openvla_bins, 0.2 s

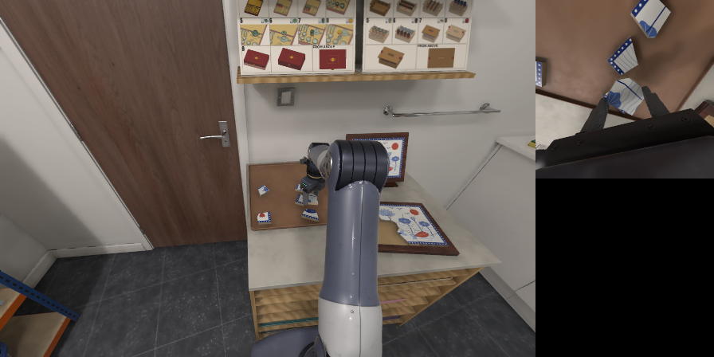R 182 82 835, 0 78 63, 74 -42 52, 62. Base. Camera 1492, 0 -77 -63

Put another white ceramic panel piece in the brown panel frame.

152 133 120 128 150 147 120 128 128 128
